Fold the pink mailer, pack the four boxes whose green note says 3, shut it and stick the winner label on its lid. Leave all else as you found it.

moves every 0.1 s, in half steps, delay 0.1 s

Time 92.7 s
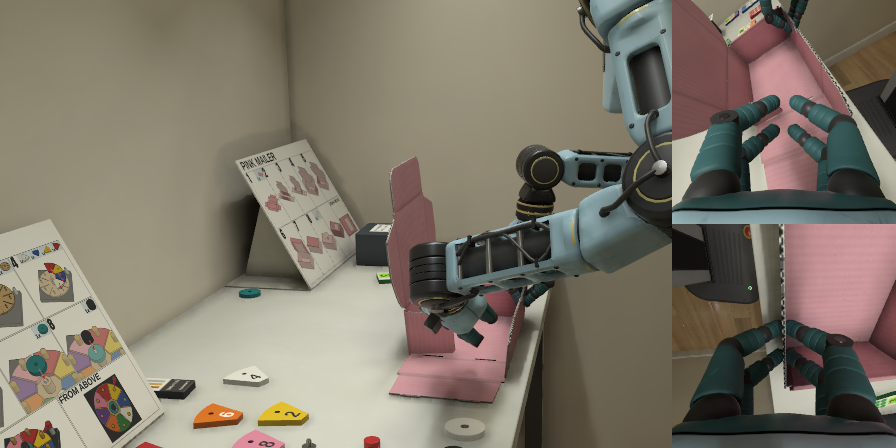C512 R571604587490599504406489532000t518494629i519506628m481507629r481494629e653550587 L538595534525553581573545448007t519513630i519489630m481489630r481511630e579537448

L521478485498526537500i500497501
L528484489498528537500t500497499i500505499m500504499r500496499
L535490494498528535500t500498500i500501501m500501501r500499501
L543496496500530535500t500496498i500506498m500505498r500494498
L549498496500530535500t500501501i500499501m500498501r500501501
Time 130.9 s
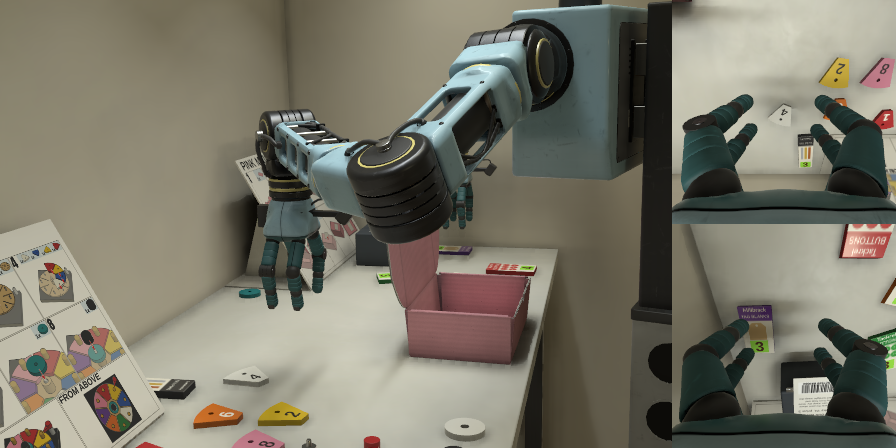C512 R561596716502600498468499405072t519456631i519544631m481543631r481456631e624520679 L479582531499600500470500405063t519540631i519460631m481460631r481540631e512536463

R499502548
R500500521504500501500
hold
hold
hold
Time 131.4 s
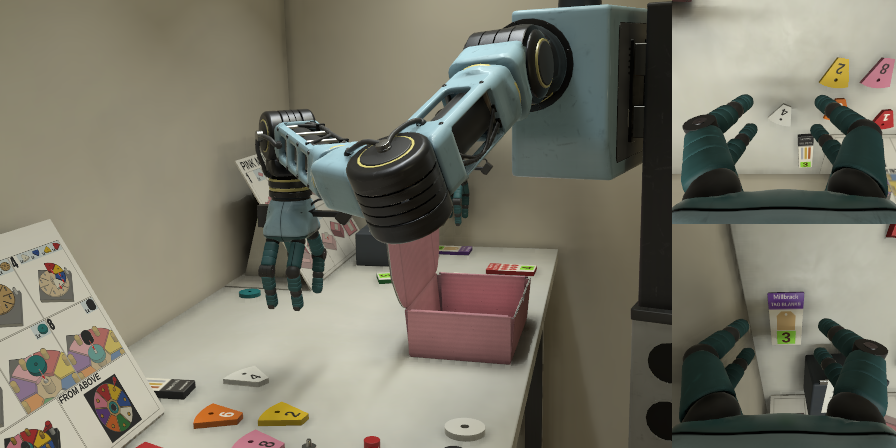C512 R561596727500600500468500405072t519456631i519544631m481543631r481457631e618522679 L479582531499600500470499405063t519540631i519460631m481460631r481540631e512536463

hold
hold
hold
R499498496
hold
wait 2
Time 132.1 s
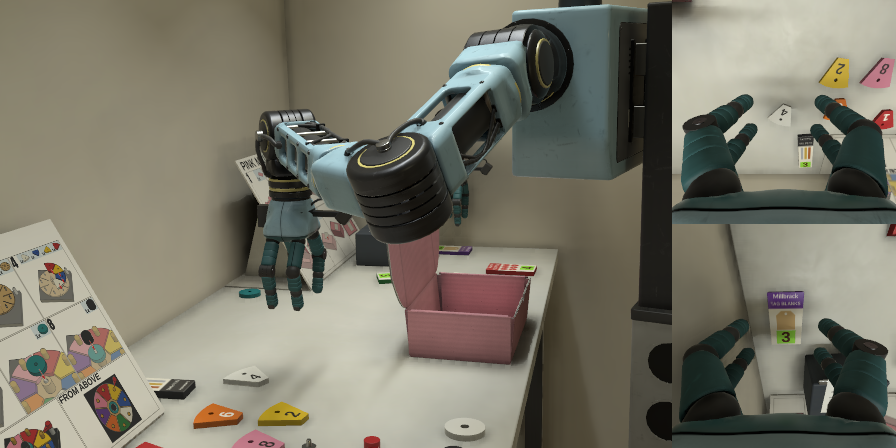C512 R560596727500600500468500405072t519456631i519544631m481543631r481456631e618522679 L479582531499600500470499405063t519540631i519460631m481460631r481540631e512536463

R497522497
R493546496500498500500
R491574495
R491584495
R495576496
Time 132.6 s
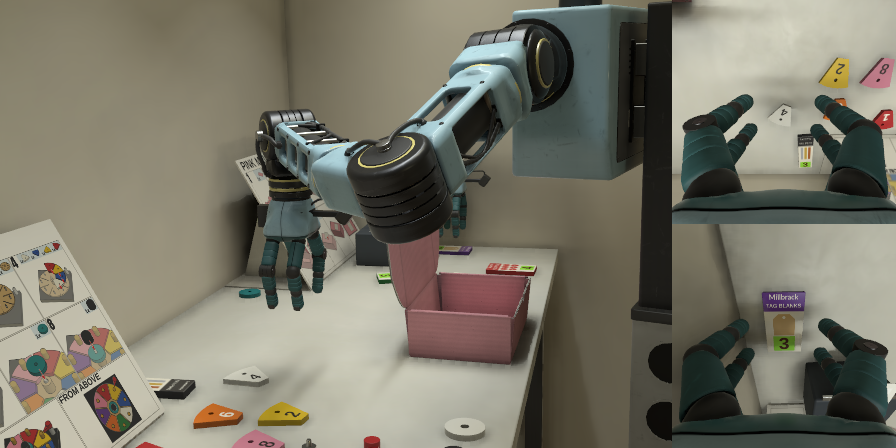C512 R559605726500600500469500405072t519456631i519544631m481543631r481456631e615525679 L479582531499600500470499405063t519540631i519460631m481460631r481540631e512536463

R499556498
R501532498
R502516499
hold
hold
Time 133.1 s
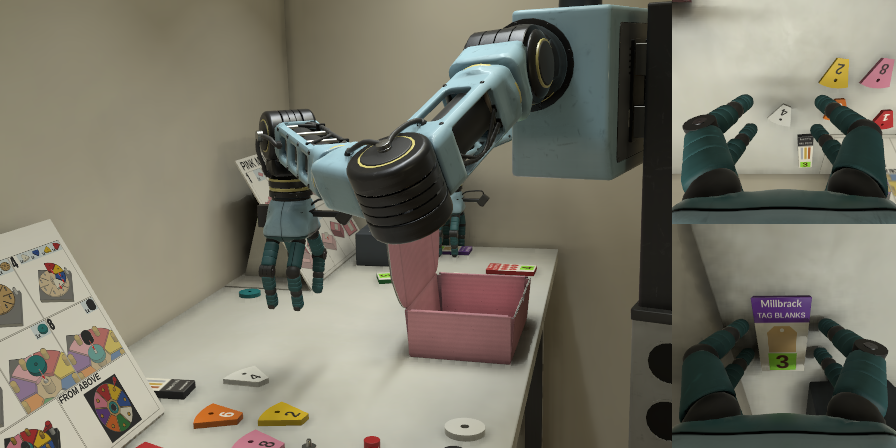C512 R558614726500600500469500405072t519456631i519544631m481543631r481456631e610530677 L479582531499600500470500405063t519540631i519460631m481460631r481540631e512536463

Rm500501500
Rt500505500i500495500m500495500r500504500
hold
Rt500510500i500489500m500489500r500511500
Rt500512500i500488500m500488500r500512500
Rt500511500i500488500m500488500r500512500
R502504499t500504499i500494499m500494499r500506499
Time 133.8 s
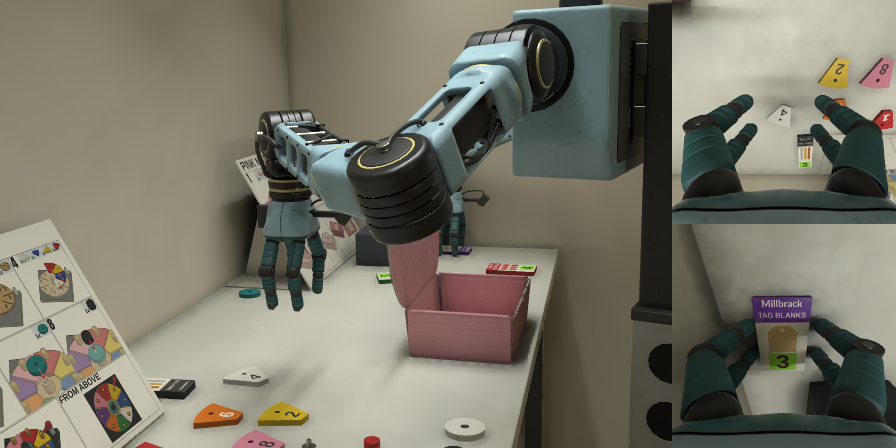C512 R558614726500600500469500405056t519465631i519537631m481537631r481463631e610530677 L479582531499600500470500405063t519540631i519460631m481460631r481540631e512536463

R502498499t500508499i500485498m500486498r500513498
R503478497t500514497i500476495m500477495r500522495e510482507
R505452497t500515497i500476495m500477495r500523495
R504414493
R503392484
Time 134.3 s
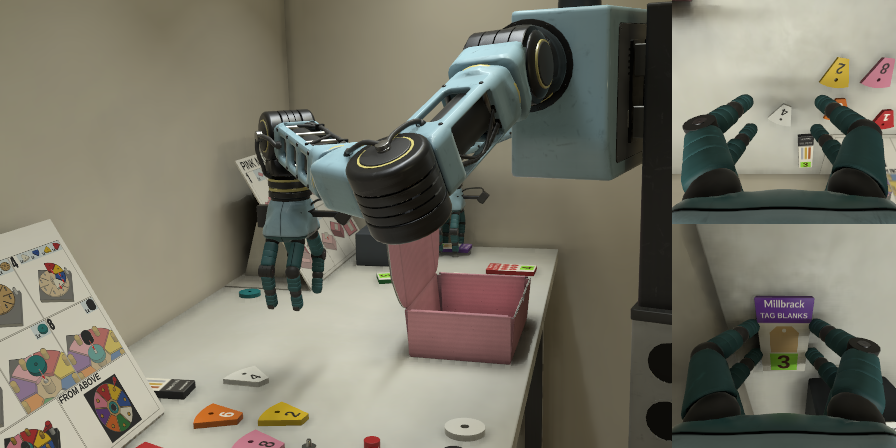C512 R558611726500600500469500405050t519468631i519533631m481533631r481467631e612528678 L478582531499600500470499405063t519540631i519460631m481460631r481540631e512537463

R502390459
R503406432499500498500
R504440401497500495500
R505468383495500494500
R507490369495500494500
